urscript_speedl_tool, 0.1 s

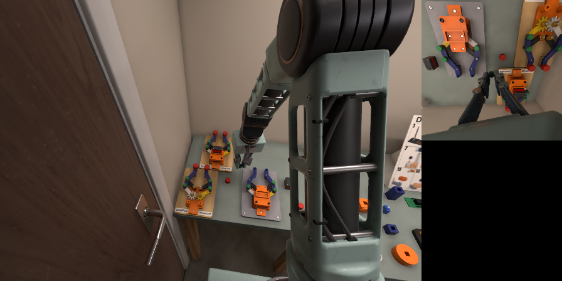R 117 631 475, -2 99 16, -99 0 -12, 14. Base. Camera 1537, 0 73 69, 100 0 0

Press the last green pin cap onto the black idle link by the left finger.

speedl(in_tool([0.102, -0.095, 0.010, 0.10, -0.01, 0.64]), a=5)
rq_move(241)
set_base([0.000, 0.000, 0.00])
